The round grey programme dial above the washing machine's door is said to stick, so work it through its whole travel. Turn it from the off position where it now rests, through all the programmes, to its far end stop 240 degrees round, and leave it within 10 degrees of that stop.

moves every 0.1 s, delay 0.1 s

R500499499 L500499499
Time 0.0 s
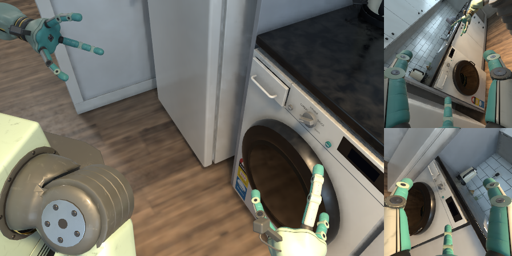C548 R549643335525507597592467478142t500418647i571541647m429541647e479667245 L429623427591507459459538417142t500582647i571459647m429459647e316615416

R500499500
R500502502499499498500
R500506507497499495500
R500512512495498492500
R500518519492496488500
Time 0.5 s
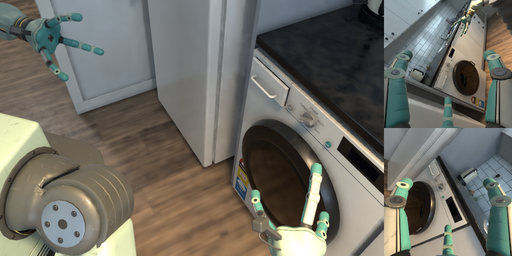C548 R549644336524507597592465479142t500418647i571541647m429541647e480667245 L430623427591507459459538417142t500582647i571459647m429459647e316615416

R501524524489494484500
R501529531487493480500
R500533536484491475500
R499536542482489471500 L499498499
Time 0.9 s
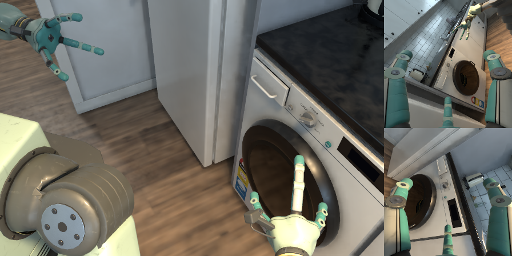C548 R549652344521515597585448490142t500418647i571541647m429541647e483671250 L430623427591507459459538417142t500582647i571459647m429459647e316615416

R498539546480487467500
R498540549478485463500
R498540551476482459500e527512540
R499539552475480455500e529510544
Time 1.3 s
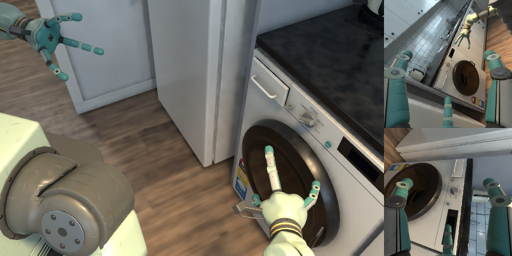C548 R549666360515529594559421515142t500418647i571541647m429541647e491675261 L430623427591507459459538417142t500582647i571459647m429459647e316615416

R500537553473477452500e530508546
R502535552472476449500e531505546
R504530549470474446500e532501547
R507524546469473445500e531498547
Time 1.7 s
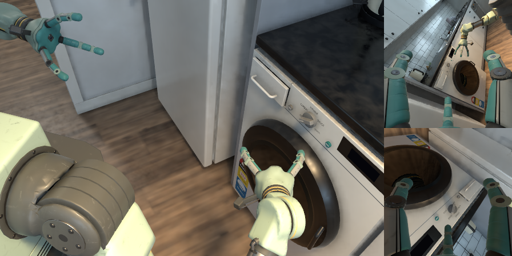C548 R549680378514550585501414550142t500418647i571541647m429541647e501678276 L430623427591507459459538417142t500582647i571459647m429459647e316615416

R512516542468473443500e530495548
R517507539467473441500e530492547
R520500534465473441500e528489545
R521493529464475442500e527486541
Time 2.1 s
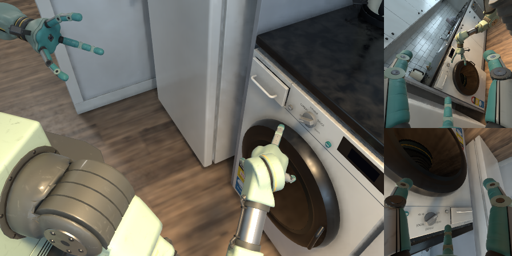C548 R554689395532566568429470563142t500418647i571541647m429541647e511677292 L430623427591507458459538417142t500582647i571459647m429459647e316615416

R519491522464478445500e524485536
R515491516465481449500e521486528
R510494509466483453500
R506496505468485457500
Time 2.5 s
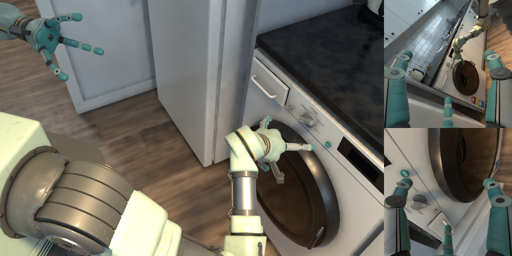C548 R561687402556563553418538542142t500418647i571541647m429541647e520672304 L430623427591507458459538417142t500582647i571459647m429459647e316615416

R503497502469487460500
R500495500472489463500e511489511
R498493499474490464500e512489509
R497491499476491466500e512488507
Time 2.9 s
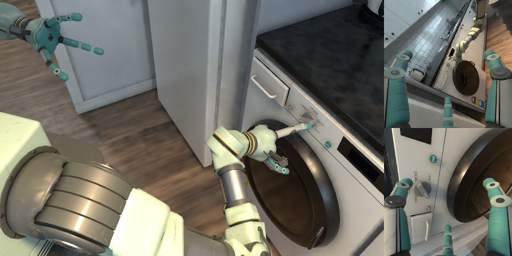C548 R563685403579545542450586502142t500418647i571541647m429541647e525668309 L429623427591507459459538417142t500582647i571459647m429459647e316615416

R496490499478491468500e510490506
R496488499481492470500e508491505
R494489498483493472500e507492504
R493489498486494475500e507493504
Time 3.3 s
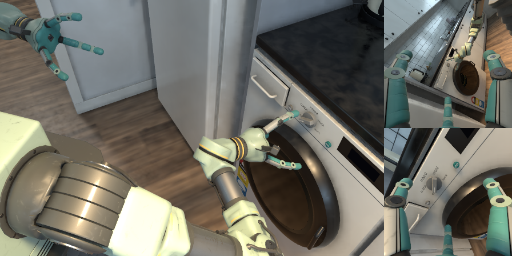C548 R562681403588523541487596474142t500418647i571541647m429541647e529665310 L429623427591507459459538417142t500582647i571459647m429459647e316615416

R493489499488495478500e506493504
R493491499490496481500e505495503
R494492499492497485500
R495494499494497488500
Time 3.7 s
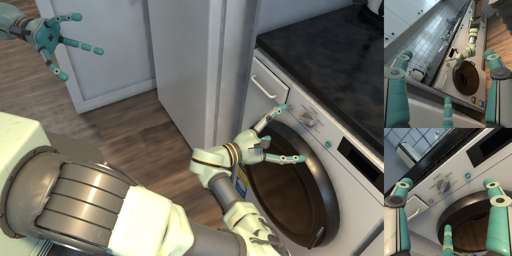C548 R560677403589506544514591460142t500418647i571541647m429541647e531662311 L429623427591507459459538417142t500582647i571459647m429459647e316615416

R497495499496498492500
hold
R499498499499500498500
hold
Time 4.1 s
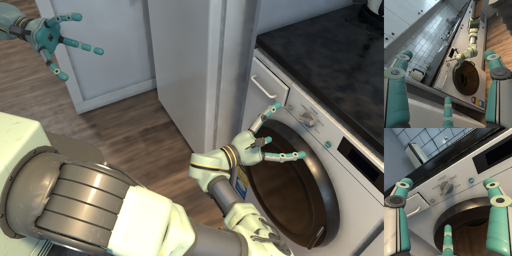C548 R559676403589500546523587456142t500418647i571541647m429541647e532661311 L429623427591507458459538417142t500582647i571459647m429459647e316615416

hold
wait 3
R499497498
hold
hold
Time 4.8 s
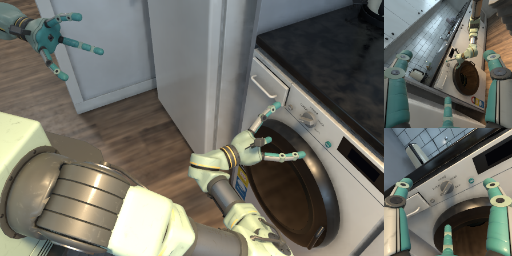C548 R559676403589500546523587456142t500418647i571541647m429541647e532661311 L429623427591507458459538417142t500582647i571459647m429459647e316615416

hold
R504500502t500503500i497498500m503499500
R510501505t500512500i490494500m510494500
R516502509i490494500m510494500
R518502511t500510500i491495500m509495500
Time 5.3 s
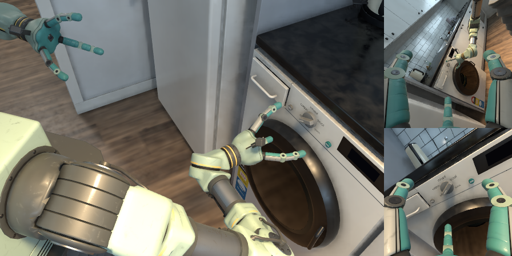C548 R560676403589500546523587456138t500423647i567538647m433539647e532661311 L429623427591507459459538417142t500582647i571459647m429459647e316615416

R519502512t500507500i491495500m509495500
R518501511t500506500i491495500m509495500
R519500511500500501500t500505500i491495500m509495500
R518500511t500506500i491495500m509495500
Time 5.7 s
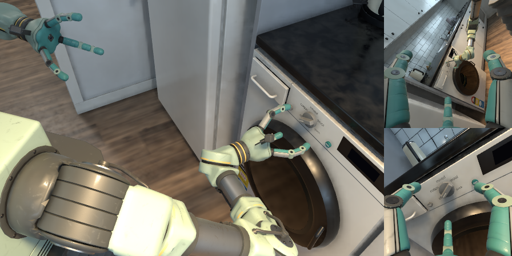C548 R566677407589499546523587456112t500435647i555531647m445532647e533659314 L430623427591507459459538417142t500582647i571459647m429459647e316615416

R518500510t500507500i491495500m509495500
R516500509t500508500i491495500m509494500
R513499507t500508500i490494500m510494500
R511498505t500508500i490494500m510494500
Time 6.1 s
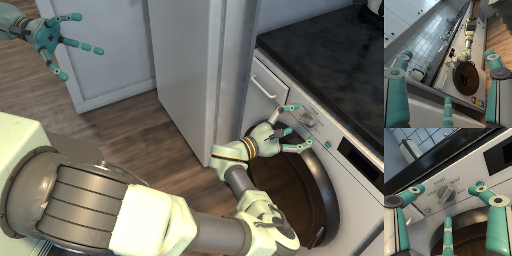C548 R572678411589500546523587456093t500442647i545526647m455526647e534657318 L430623427591507458459538417142t500582647i571459647m429459647e316615416

R507498503t500508500i490494500m511494500
R505498502t500508500i489494500m511494500
R503499501t500511500i489494500m511494500
R503499501t500512499i489493499m512493499
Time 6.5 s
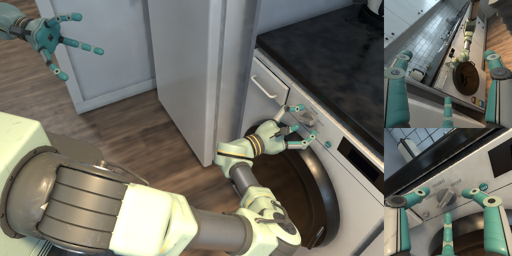C548 R576678413589500546523587456065t500453647i532519647m468518647e535656319 L430623427591507458459538417142t500582647i571459647m429459647e315615416

R502499500t500513499i489493499m512493499
Rt500513500i489493500m511493500
R500498499t500512500i489494500m510494500
Rt500512500i495498500m504497500
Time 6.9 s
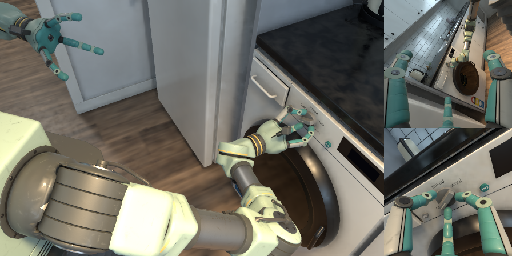C548 R577678413589500546523587456035t500468646i520511647m481511647e535656319 L430623427591507459459538417142t500582647i571459647m429459647e315615416

Rt500512500i499500499m505497499
Rt500507500i498498499m502498499
R499498500505500502500t500502498i491494496m509495496
R499498500513500507500t500509495i481488491m519489490
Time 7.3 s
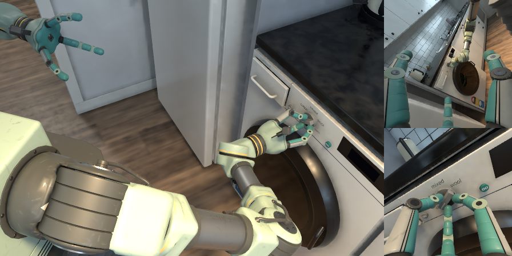C548 R577678413589500546523587456019t500482647i515509647m486509647e535656319 L430623427591507458459538417142t500582647i571459647m429459647e315615416

R498498500527500514500t500516491i475485484m526484483
R497497501541500521500t500516491i480487486m520485485
R497497501551500526500t500517491i484487488m515485488e486516500
R497496501556501528500m514484488
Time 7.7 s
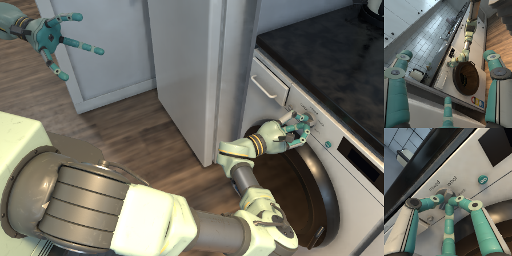C548 R577678414589501546509598480007t500483645i506506644m495507644e533659318 L430623427591507458459538417142t500582647i571459647m429459647e315615416

R497496501557501529500i484486488
R498495501557501529500m513483488
R498494500557500529500
R499494500557500529500t500517491i484485488m512482488e482517501
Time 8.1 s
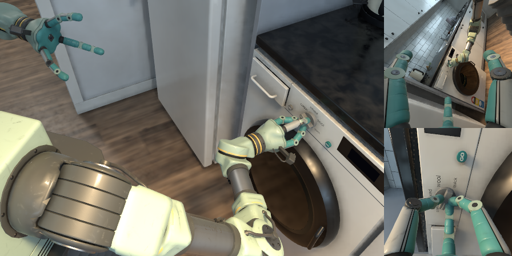C548 R577678415589501546476586544007t500483645i507506644m495507644e527665318 L430623427591507459459538417142t500582647i571459647m429459647e315615416

R499494500557500529500e481516502
R499494499557501529500e479517503
R499493498557501529500i485485487m511481488e477517503
R500494498557501529500
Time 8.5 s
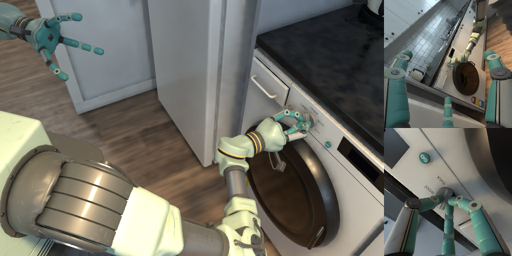C548 R576678415588501547455527585007t500482645i507505645m495506644e520671317 L429623427591507459459538417142t500582647i571459647m429459647e315615416

R501494497556501529500
R501494496556501529500t500517491i486485488m510481489
R501495495556501529500
R502496495557501529500e474514507
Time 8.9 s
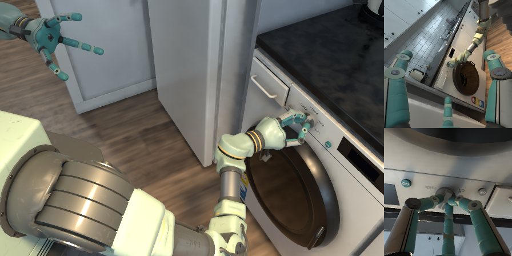C548 R576676416588501547459453578006t500482645i507504645m495505644e512677318 L429623428591507458459538417142t500582647i571459647m429459647e315615416

R502497494557501529500i487486489m508481490
R502498494556501529500
R502500494556501529500
R502501495556501530500m507481490
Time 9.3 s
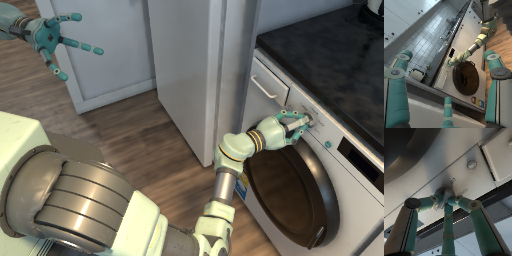C548 R577675415588500547486405527006t500481646i507503645m495504644e502682320 L429623427591507458459538417142t500582647i571459647m429459647e315615416

R502501495552500528500e472508513
R501502496546500525500e476506513
R501502497537500519500i488486489e481504511
R500502498527501514500
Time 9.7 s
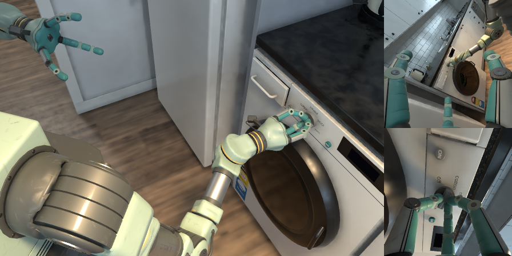C548 R577675413588500547518408465006t500480646i507503644m495503644e492685324 L429623427591507458459538417142t500582647i571459647m429459647e316615416

R500502498517500509500i489485490m507483491
hold
hold
R499501500
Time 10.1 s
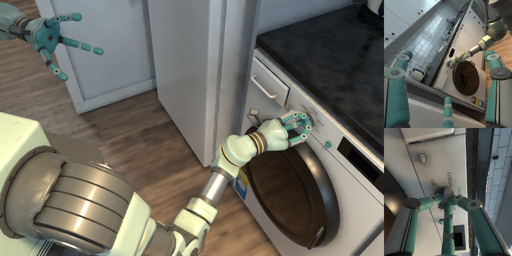C548 R577675413589499546529423443007t500480646i508502645m496504644e488686326 L429623427591507458459538417142t500582647i571459647m429459647e316615416

R499501500500500501500
Rt500520490m505483492
hold
Rt500519490i488488490m506485492
R498501500t500510496i495493496m503494497
R497501500t500499500i500499500m499500500
R496501499t500498500i501501500m498501500
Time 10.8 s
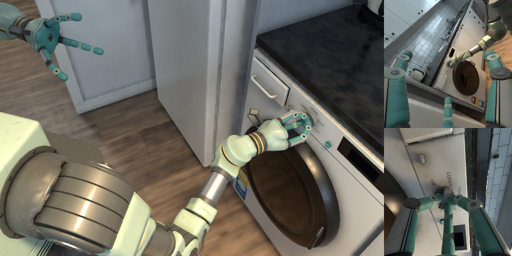C548 R577675413589500546530424443007t500480646i508502645m496504644e488686327 L429623427591507459459538417142t500582647i571459647m429459647e316615416

R495501499t500500499i500499500m499499500
R493500496t500500499i500499499
R491499493i500499499m500498499
R486497484t500490501i513508500m485506500
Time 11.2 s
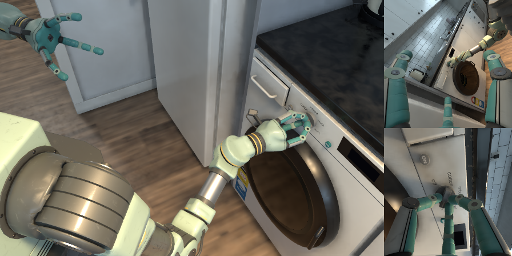C548 R576676412589500546530424443010t500479645i509503646m494506645e487686326 L429623427591507459459538417142t500582647i571459647m429459647e316615416

R482494473t500485501i519512501m478511501
R477491462t500491501i513509501m484508502e485509464
R475490455t500489500i513509501m485508501e484508458
R474490455t500484500i515510501m484509501e483506458
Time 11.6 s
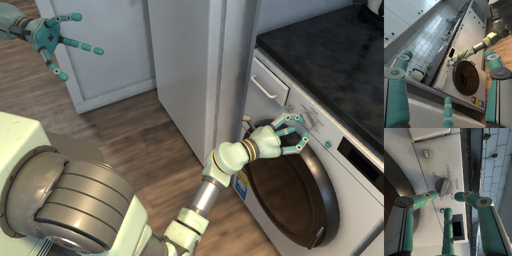C548 R570675405588500547530424443042t500466646i523512646m478513646e482689318 L429623428591507458459538417142t500582647i571459647m429459647e316615416

R477491459t500477500i520513500m479512500e482505463
R481492468t500474500i523514500m477514500e485503472
R486494476t500473500i524514500m476514500
R492495485t500476500i525514500m476514500
